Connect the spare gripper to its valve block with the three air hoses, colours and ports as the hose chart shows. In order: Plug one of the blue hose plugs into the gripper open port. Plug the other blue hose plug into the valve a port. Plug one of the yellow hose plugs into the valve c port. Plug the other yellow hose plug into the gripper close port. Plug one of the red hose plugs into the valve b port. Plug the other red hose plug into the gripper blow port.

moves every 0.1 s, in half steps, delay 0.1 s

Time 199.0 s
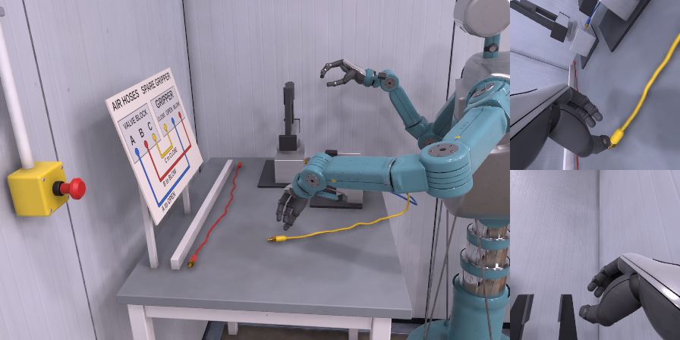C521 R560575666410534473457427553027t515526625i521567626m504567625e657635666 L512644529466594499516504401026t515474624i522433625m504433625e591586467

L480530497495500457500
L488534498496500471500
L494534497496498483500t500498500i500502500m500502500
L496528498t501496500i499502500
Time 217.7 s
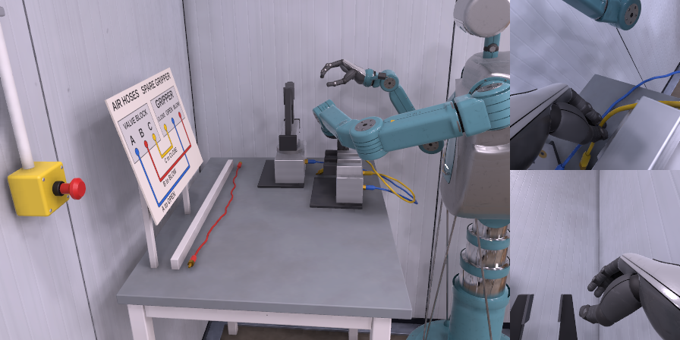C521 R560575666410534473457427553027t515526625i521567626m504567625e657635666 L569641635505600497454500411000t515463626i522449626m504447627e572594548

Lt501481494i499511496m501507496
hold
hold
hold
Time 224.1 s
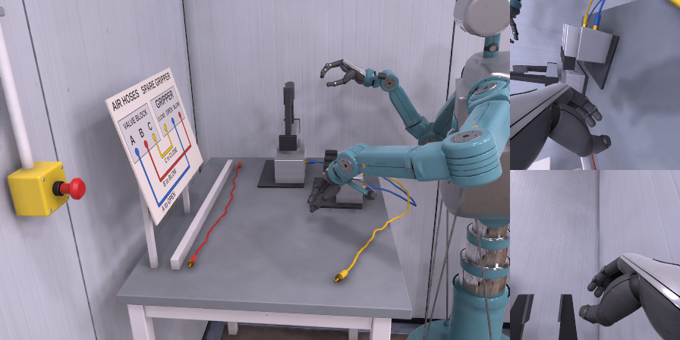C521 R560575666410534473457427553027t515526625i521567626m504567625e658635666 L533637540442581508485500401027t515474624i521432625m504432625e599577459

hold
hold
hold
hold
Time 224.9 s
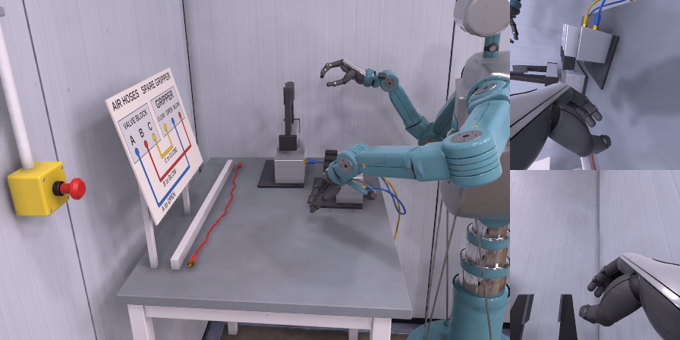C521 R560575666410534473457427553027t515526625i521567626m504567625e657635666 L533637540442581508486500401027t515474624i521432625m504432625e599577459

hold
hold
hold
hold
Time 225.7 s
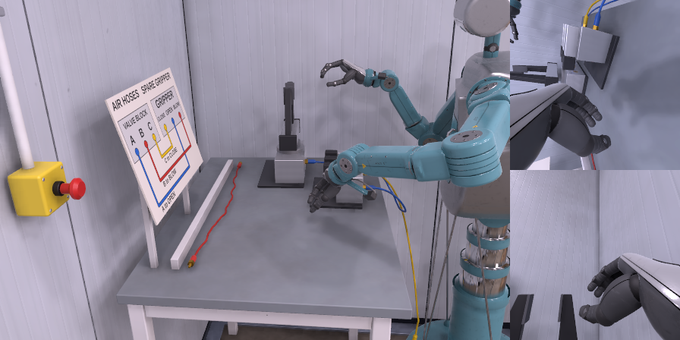C521 R560575666410534473457427553027t515526625i521567626m504567625e658635666 L533637540442581508485500401027t515474624i521432625m504432625e599577459

hold
hold
hold
hold
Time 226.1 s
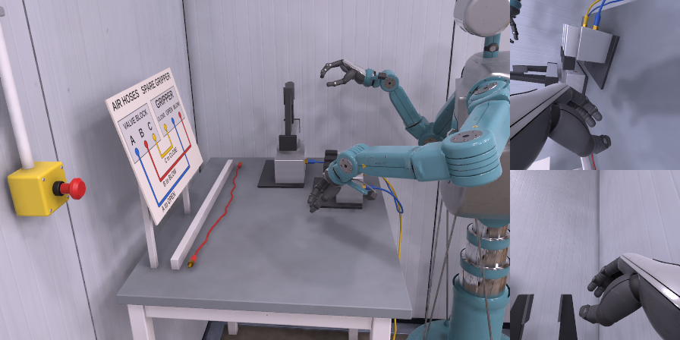C521 R560575666410534473457427553027t515526625i521567626m504567625e658635666 L533637540442581508485500401027t515474624i521432625m504432625e599577459

hold
hold
hold
hold
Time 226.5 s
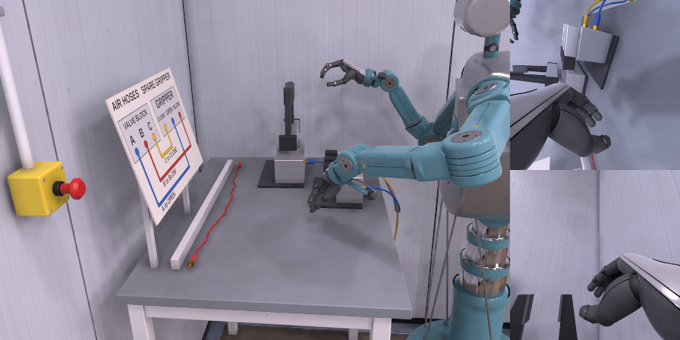C521 R560575666410534473457427553027t515526625i521567626m504567625e658635666 L533637540442581508485500401027t515474624i521432625m504432625e599577459

hold
hold
hold
hold
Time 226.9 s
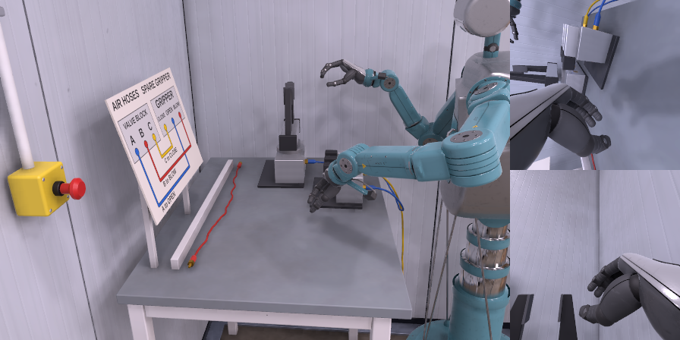C521 R560575666410534473457427553027t515526625i521567626m504567625e658635666 L533637540442581508485500401027t515474624i521432625m504432625e599577459

hold
hold
hold
hold
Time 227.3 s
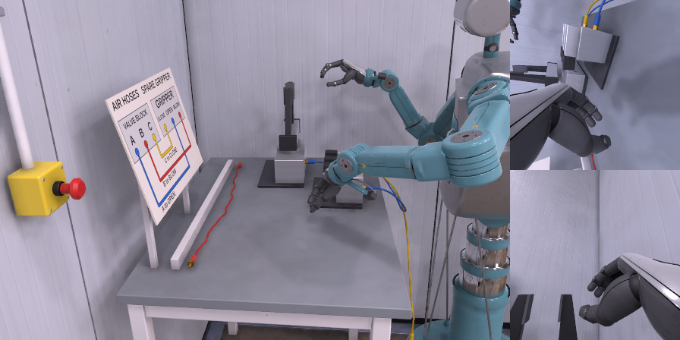C521 R560575666410534473457427553027t515526625i521567626m504567625e658635666 L533637540442581508485500401027t515474624i521432625m504432625e599577459

hold
hold
hold
hold
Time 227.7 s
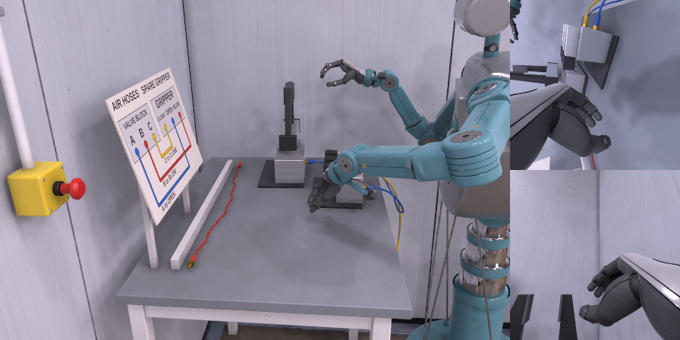C521 R560575666410534473457427553027t515526625i521567626m504567625e658635666 L533637540442581508485500401027t515474624i521432625m504432625e599577459

hold
hold
hold
hold
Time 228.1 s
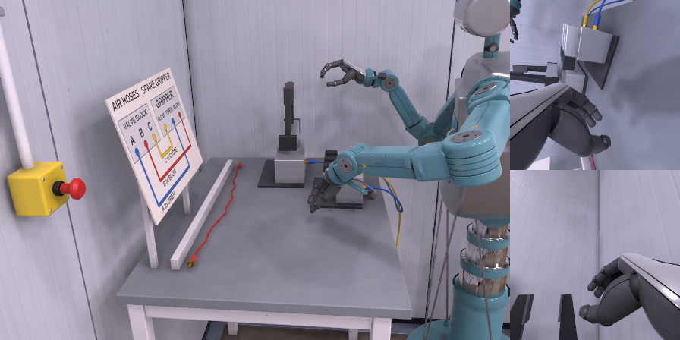C521 R560575666410534473457427553027t515526625i521567626m504567625e658635666 L533637540442581508485500401027t515474624i521432625m504432625e599577459

hold
hold
hold
hold
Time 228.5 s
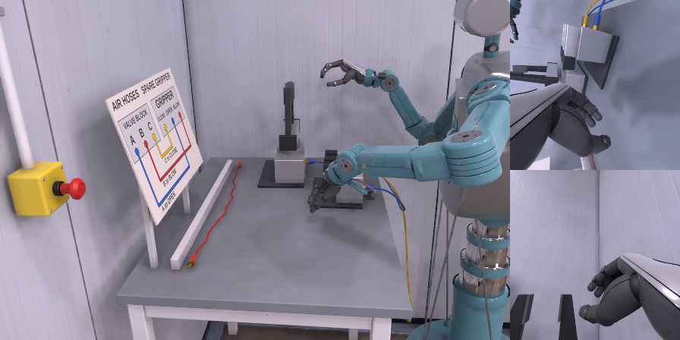C521 R560575666410534473457427553027t515526625i521567626m504567625e658635666 L533637540442581508485500401027t515474624i521432625m504432625e599577459

hold
hold
hold
hold
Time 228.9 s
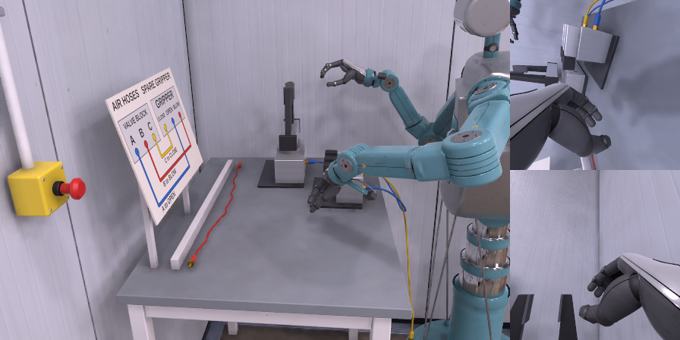C521 R560575666410534473457427553027t515526625i521567626m504567625e658635666 L533637540442581508485500401027t515474624i521432625m504432625e599577459

hold
hold
hold
hold
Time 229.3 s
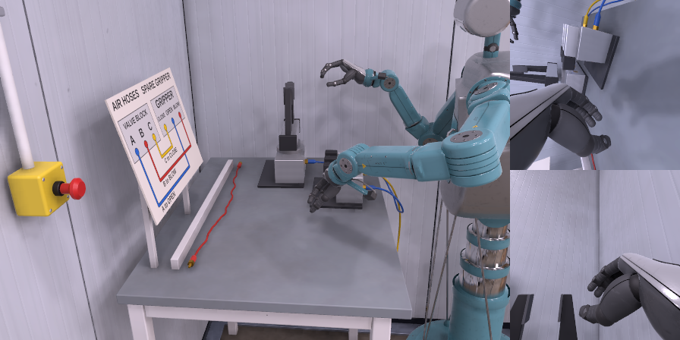C521 R560575666410534473457427553027t515526625i521567626m504567625e658635666 L533637540442581508485500401027t515474624i521432625m504432625e599577459

hold
hold
hold
hold
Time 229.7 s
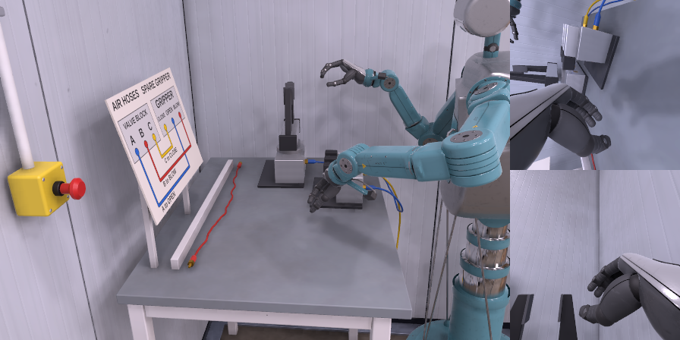C521 R560575666410534473457427553027t515526625i521567626m504567625e658635666 L533637540442581508485500401027t515474624i521432625m504432625e599577459

hold
hold
hold
hold
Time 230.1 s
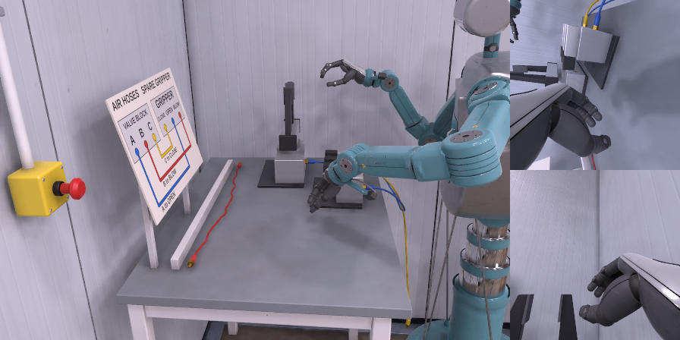C521 R560575666410534473457427553027t515526625i521567626m504567625e658635666 L533637540442581508485500401027t515474624i521432625m504432625e599577459

hold
hold
hold
hold
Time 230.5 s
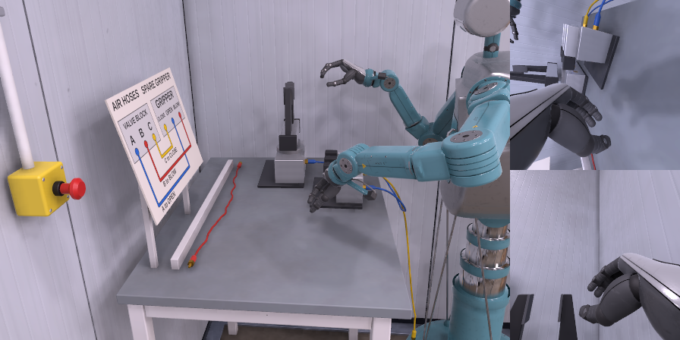C521 R560575666410534473457427553027t515526625i521567626m504567625e658635666 L533637540442581508485500401027t515474624i521432625m504432625e599577459

hold
hold
hold
hold
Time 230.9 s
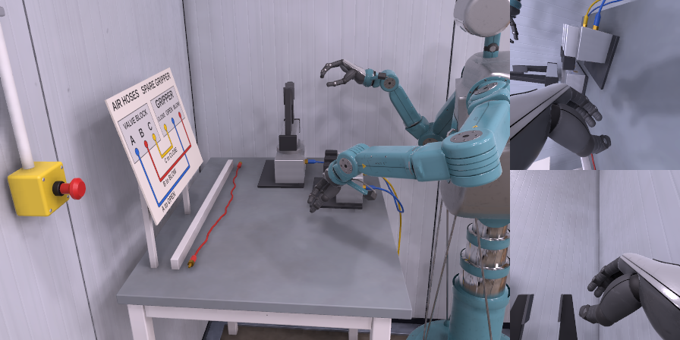C521 R560575666410534473457427553027t515526625i521567626m504567625e658635666 L533637540442581508485500401027t515474624i521432625m504432625e599577459

hold
hold
hold
hold
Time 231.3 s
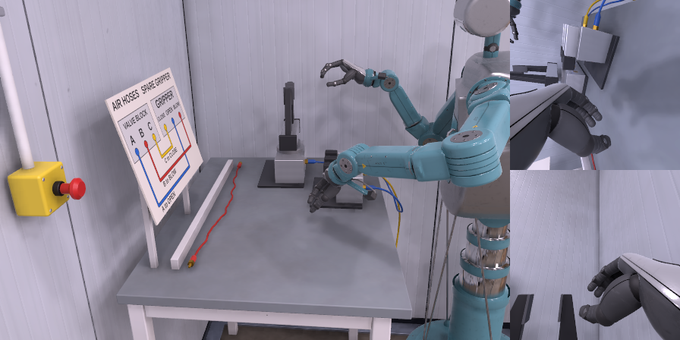C521 R560575666410534473457427553027t515526625i521567626m504567625e658635666 L533637540442581508485500401027t515474624i521432625m504432625e599577459

hold
hold
hold
hold
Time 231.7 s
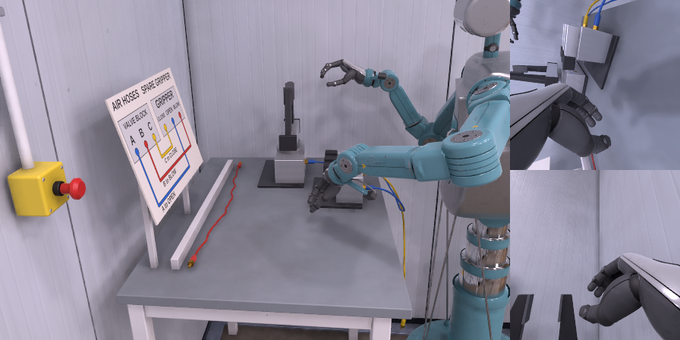C521 R560575666410534473457427553027t515526625i521567626m504567625e658635666 L533637540442581508485500401027t515474624i521432625m504432625e599577459

hold
hold
hold
hold
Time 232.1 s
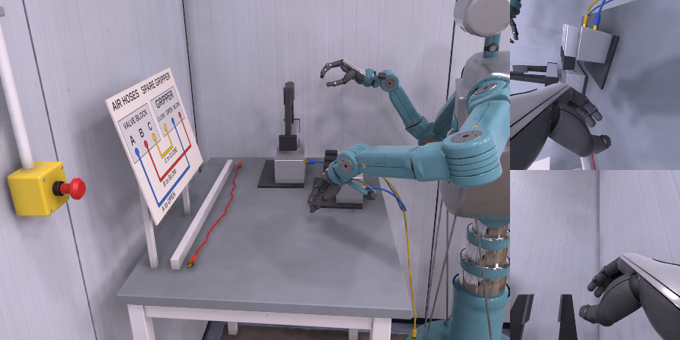C521 R560575666410534473457427553027t515526625i521567626m504567625e658635666 L533637540442581508485500401027t515474624i521432625m504432625e599577459

hold
hold
hold
hold
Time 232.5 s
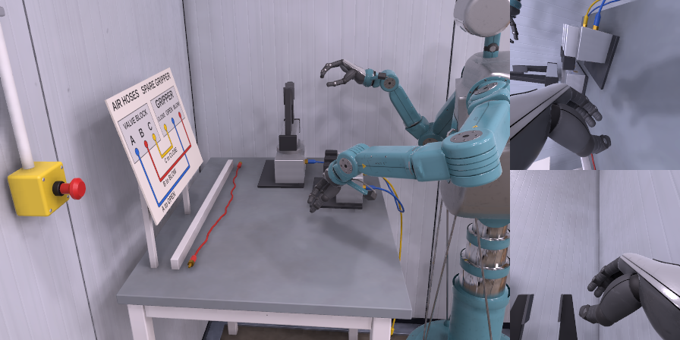C521 R560575666410534473457427553027t515526625i521567626m504567625e658635666 L533637540442581508485500401027t515474624i521432625m504432625e599577459

hold
hold
hold
hold
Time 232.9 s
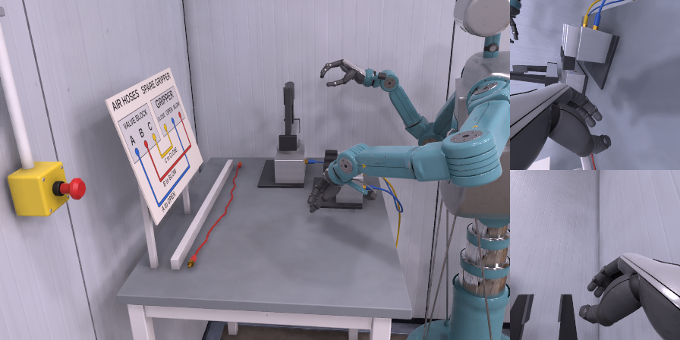C521 R560575666410534473457427553027t515526625i521567626m504567625e658635666 L533637540442581508485500401027t515474624i521432625m504432625e599577459

hold
hold
hold
hold
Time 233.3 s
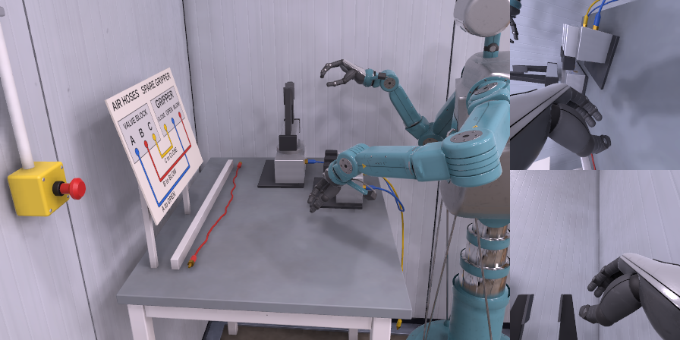C521 R560575666410534473457427553027t515526625i521567626m504567625e658635666 L533637540442581508485500401027t515474624i521432625m504432625e599577459

hold
hold
hold
hold
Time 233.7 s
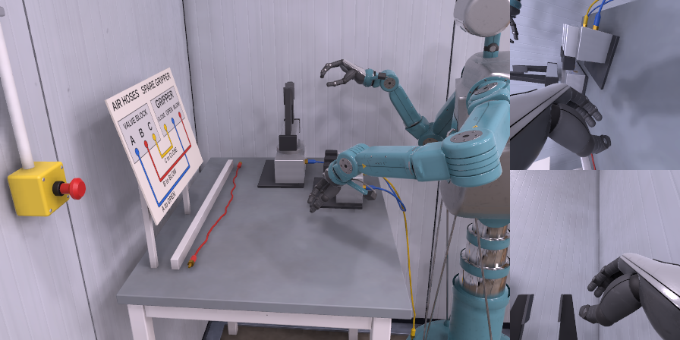C521 R560575666410534473457427553027t515526625i521567626m504567625e658635666 L533637540442581508485500401027t515474624i521432625m504432625e599577459

hold
hold
hold
hold
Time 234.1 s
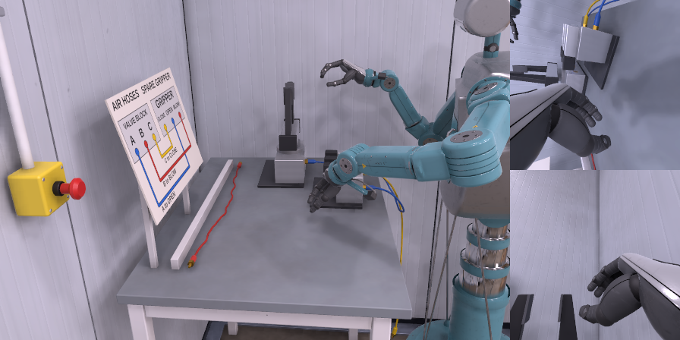C521 R560575666410534473457427553027t515526625i521567626m504567625e658635666 L533637540442581508485500401027t515474624i521432625m504432625e599577459

hold
hold
hold
B499500502
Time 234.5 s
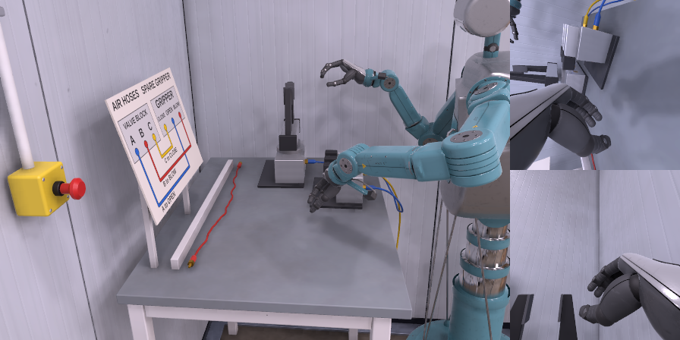C521 R560575666410534473457427553027t515526625i521567626m504567625e658635666 L533637540442581508485500401027t515474624i521432625m504432625e599577459

B498499511
B497498523
B496497536
B495496547
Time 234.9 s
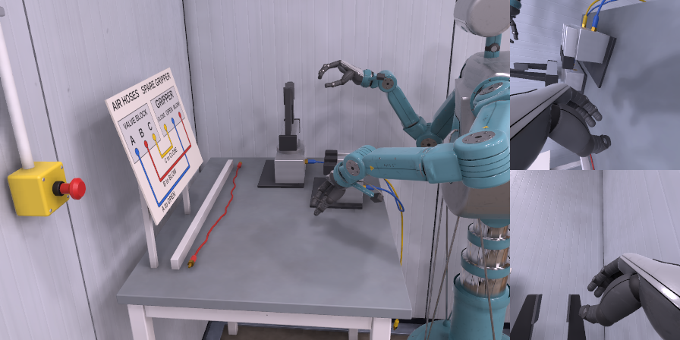C521 R556575661411534468454427551027t515526625i521567626m504567625e655635666 L536637533442581506490500400027t515474624i521432625m504432625e604577457

B494495557
B492494565
B492493571
B492493575
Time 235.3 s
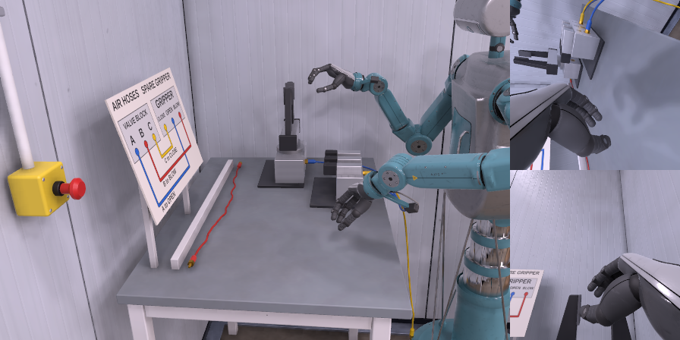C521 R546575640418534453446427542027t515526625i521567626m504567625e643635663 L549637510442581495508500400027t515474624i521432625m504432625e627577448

B492493576
B491493574
B492493571
B493494565
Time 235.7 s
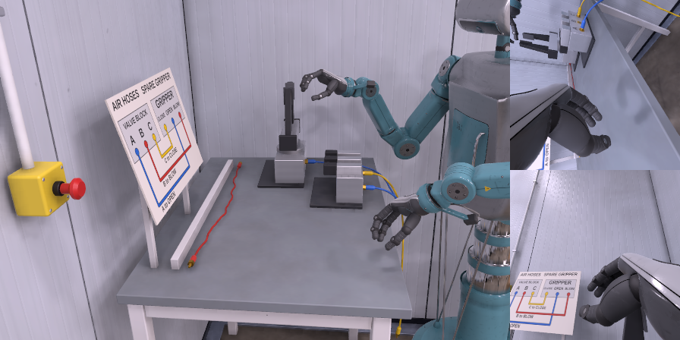C521 R539575611431534436438427529027t515526625i521567626m504567625e628635655 L571637486444581482531500405027t515474624i521432625m504432625e662577442

B494495558
B494496548
B495497537
B497498525
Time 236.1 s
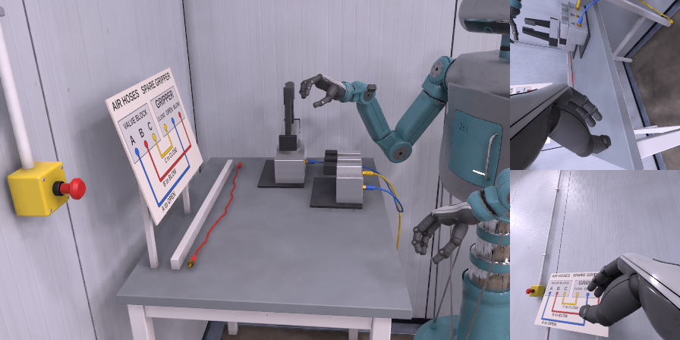C521 R538575589443534425434427518027t515526625i521567626m504567625e618635647 L591637471448581473546500411027t515474624i521432625m504432625e689577444

B499499512
hold
hold
hold
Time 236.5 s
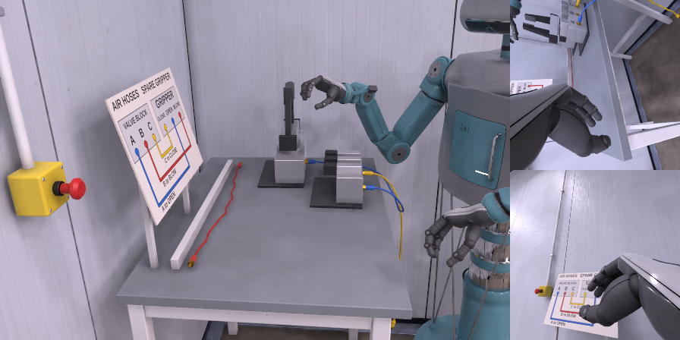C521 R538575585445534423433427516027t515526625i521567626m504567625e616635645 L595637469449581471549500413027t515474624i521432625m504432625e696577445

hold
hold
hold
hold
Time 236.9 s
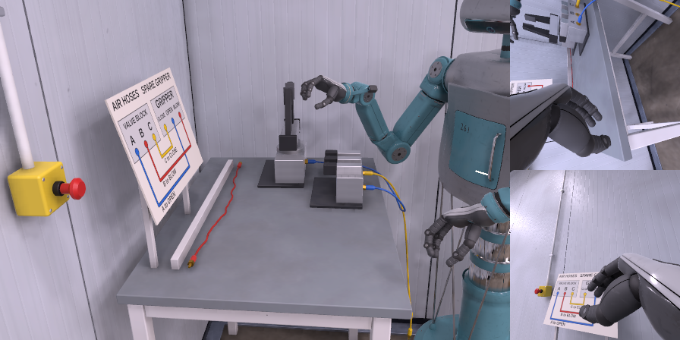C521 R538575585445534423433427516027t515526625i521567626m504567625e616635645 L595637469449581471549500413027t515474624i521432625m504432625e696577445

hold
L505504511502498498500t500505500i500495500m500495500
L509508523505496495500t500510500i500490500m500490500
L518516545509492489500t500514500i500486500m500486500
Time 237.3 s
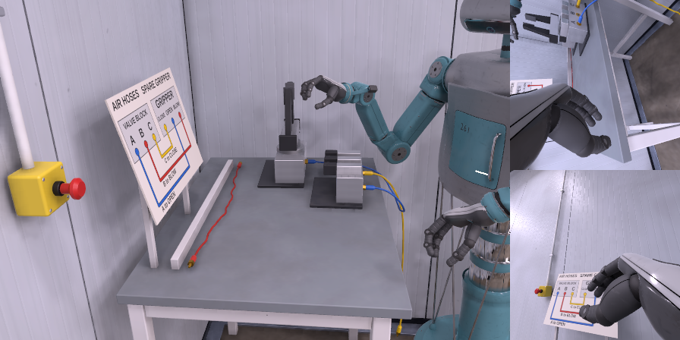C521 R538575585445534423433427516027t515526625i521567626m504567625e616635645 L595637470450582472550500413031t515476624i521430625m504430625e696577445

L526524566512488483500
L535532587517484478500
L541538604521480475500
L544542611524478473500
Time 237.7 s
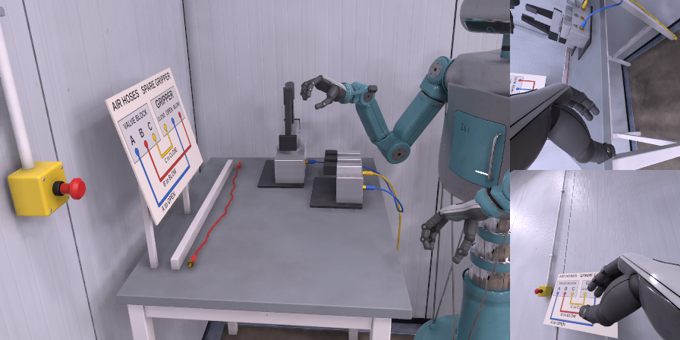C521 R538575585445534423433427516027t515526625i521567626m504567625e616635645 L602643485463590476558502418055t515488624i521418625m504418625e694579445

L544542613524478473500
L538546610524480473500
L532554609524482473500
L521564606526486473500
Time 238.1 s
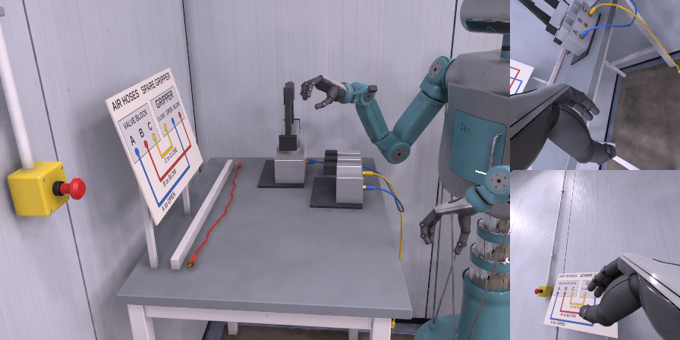C521 R538575585445534423433427516027t515526625i521567626m504567625e616635645 L611653508484598488569502428056t515488624i521418625m504418625e686589446

L513570603526488473500
L505578599527490475500e446572541
L501582599527492477500
L498586596527492477500
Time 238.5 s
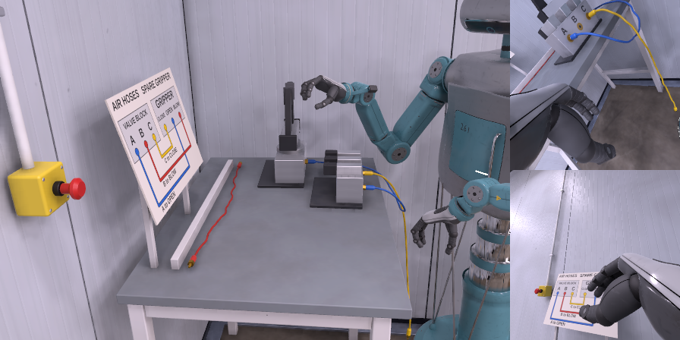C521 R538575585445534423433427516027t515526625i521567626m504567625e616635645 L614668530503600506576501434056t515489624i521418625m504418625e675604454

L498584596527492477500
L498582596529490478500
L500578595529488480500
L502572593528484483500
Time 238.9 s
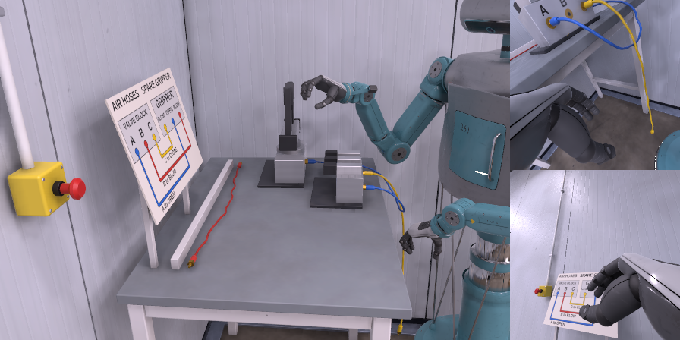C521 R538575585445534423433427516027t515526625i521567626m504567625e616635645 L614685552519595526580501440056t515489624i521418625m504418625e666619466

L502564591528478485500
L505556589528472485500
L505550589528468487500
L505548587528464489500
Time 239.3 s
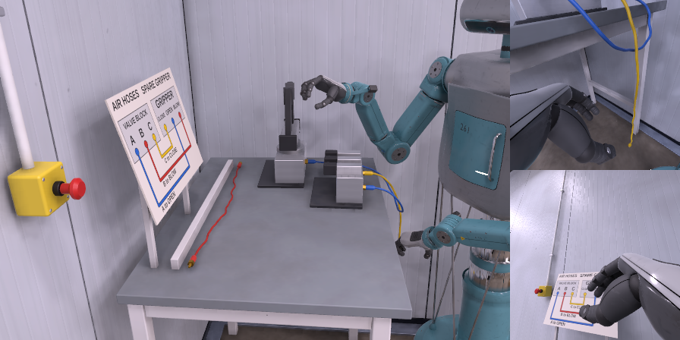C521 R538575585445534423433427516027t515526625i521567626m504567625e616635645 L615698572524585548589501454056t515489624i521418625m504418625e666631481

L507546584528464489500
L507542573523468491500
L504534561519474492500
L503524543513482496500
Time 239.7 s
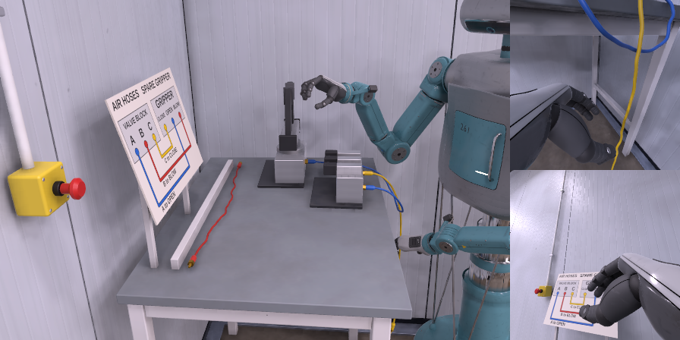C521 R538575585445534423433427516027t515526625i521567626m504567625e616635645 L616706589517572567597500475056t515489624i521418625m504418625e674641499

L501514524508488497500
L501508510
hold
hold
